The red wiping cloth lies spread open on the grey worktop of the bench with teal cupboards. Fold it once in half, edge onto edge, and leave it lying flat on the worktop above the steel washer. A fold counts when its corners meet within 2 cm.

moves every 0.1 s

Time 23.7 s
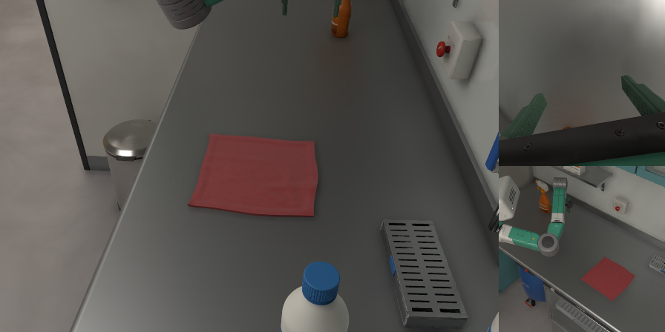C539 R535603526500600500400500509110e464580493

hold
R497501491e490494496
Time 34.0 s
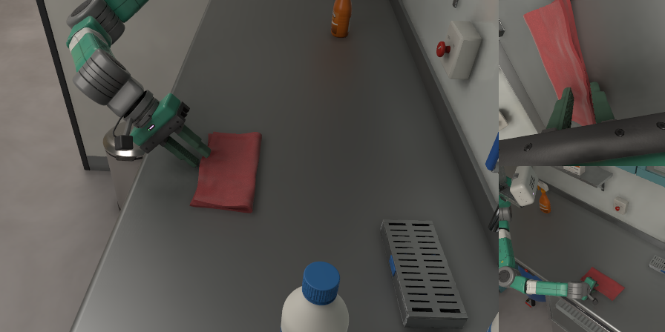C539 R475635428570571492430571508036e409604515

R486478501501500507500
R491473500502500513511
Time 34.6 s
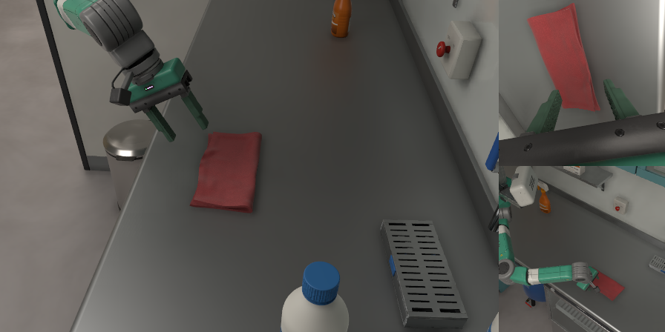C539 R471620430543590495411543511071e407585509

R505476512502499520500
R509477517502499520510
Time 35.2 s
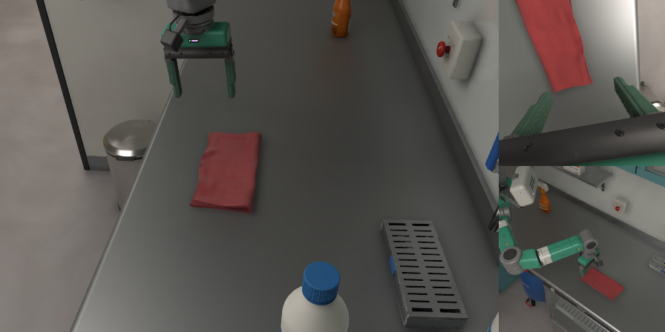C539 R478608441507600499401507512090e413566501

R510493514501500508500
hold
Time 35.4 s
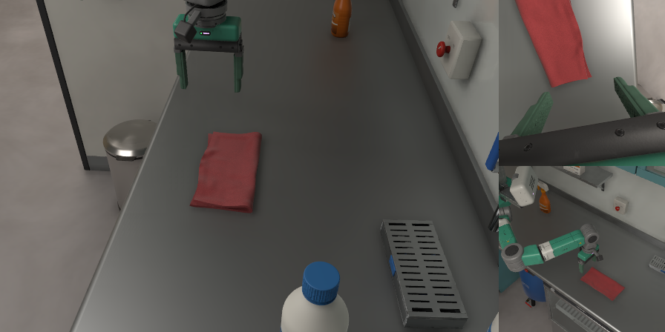C539 R481606445500600499401500512090e415562500

hold
R501500500
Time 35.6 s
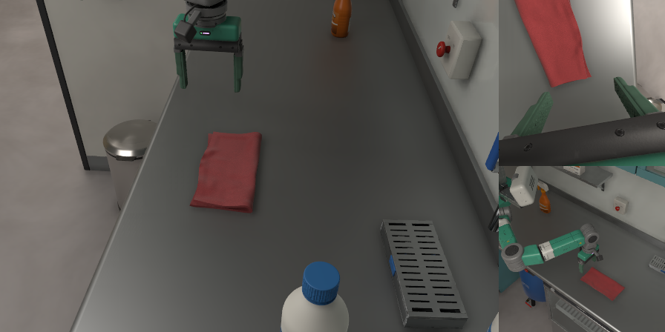C539 R481606445500600500401500512090e416562500

hold
hold
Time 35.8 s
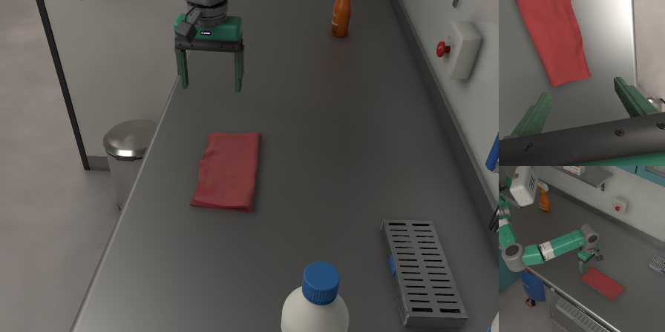C539 R481606445500600500401500512090e416562500

hold
hold
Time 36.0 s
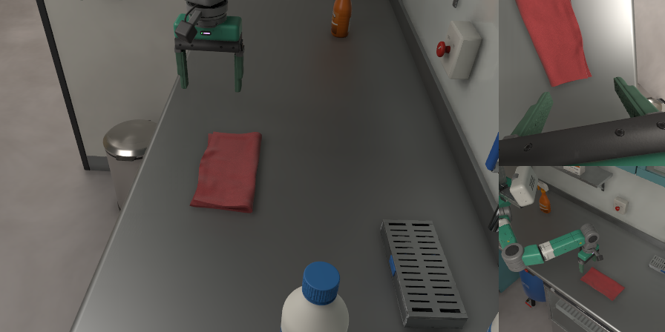C539 R481606445500600500401500512090e416562500

hold
hold
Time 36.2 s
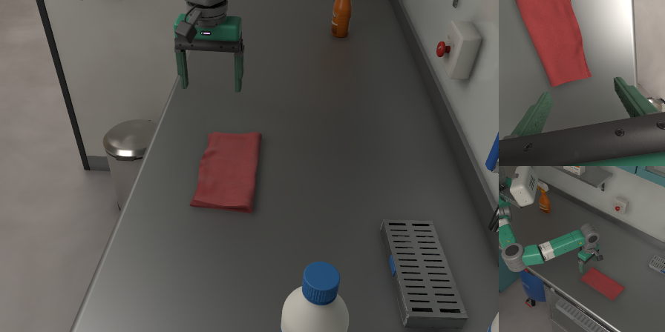C539 R481606445500600500401500512090e416562500

hold
hold
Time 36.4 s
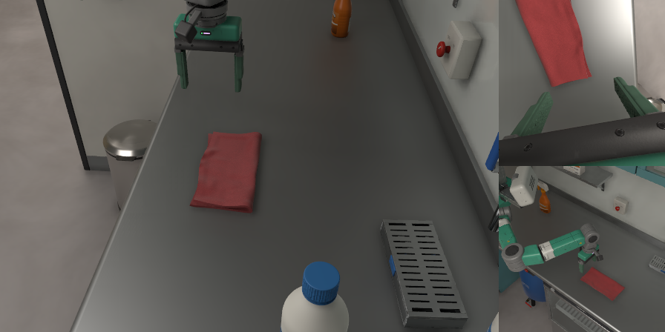C539 R481606445500600500401500512090e416562500

done
